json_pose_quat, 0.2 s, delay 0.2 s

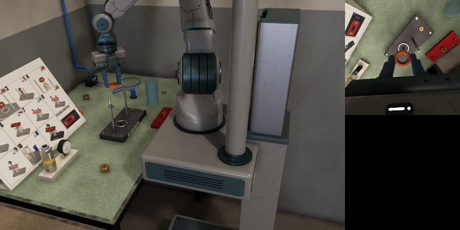R 418 -108 187, 1 0 -100, -70 -71 -1, 36. Base. Camera -162 836 671, 30 -81 -50, -95 -32 -5
{"arm": {"position": [0.418, -0.108, 0.187], "rotation": [0.002, -0.926, 0.378, -0.003], "gripper": 0.036}, "base": [0.000, 0.000, 0.000]}

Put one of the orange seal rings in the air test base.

{"arm": {"position": [0.397, -0.086, 0.107], "rotation": [0.008, -0.924, 0.383, -0.001], "gripper": 0.031}}
